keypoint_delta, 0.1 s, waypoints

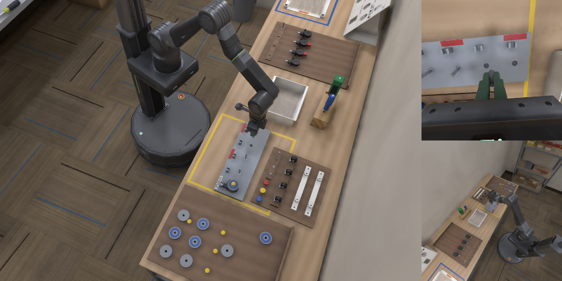R 196 1304 802, 0 100 1, 40 -1 92, 7. Base. Camera 2189, 0 86 50, 100 0 0

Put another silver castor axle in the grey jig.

R497546486504499503499500491 B500500500
